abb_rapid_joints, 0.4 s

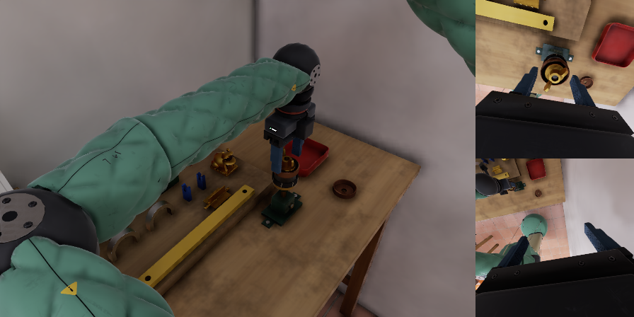R joints 127 -19 69 95 48 115 88, 504 -540 681, 0 0 -100, 0 -100 0, 110. L joints 98 4 -94 94 -83 86 -92, 659 -258 164, 0 0 -100, -3 -100 0, 64. Torso joints 584. Camera 352 269 668, 50 -59 -64, -77 -64 -2
T_ROB_R: MoveAbsJ [127.0,-19.2,68.5,94.7,48.4,115.3,87.8], vmax, fine, tool0;
T_ROB_R: g_MoveTo 110.0;
T_ROB_L: MoveAbsJ [97.8,3.9,-93.6,94.0,-83.1,86.4,-92.1], vmax, fine, tool0;
T_ROB_L: g_MoveTo 64.3;
Set_torso [584.0];

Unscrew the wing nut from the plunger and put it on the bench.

T_ROB_L: MoveAbsJ [97.7,3.8,-93.6,94.0,-83.2,86.4,-92.1], vmax, fine, tool0;
T_ROB_L: g_MoveTo 24.3;
